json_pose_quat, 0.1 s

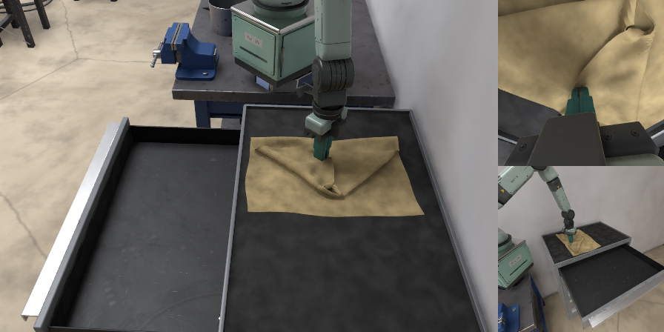R 389 -263 123, 0 0 -100, 6 -100 0, 5. Camera 885 -938 850, -55 48 -68, 67 75 0
{"arm": {"position": [0.389, -0.263, 0.123], "rotation": [0.002, -0.999, -0.032, 0.001], "gripper": 0.005}}

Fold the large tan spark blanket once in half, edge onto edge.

{"arm": {"position": [0.388, -0.266, 0.120], "gripper": 0.000}}
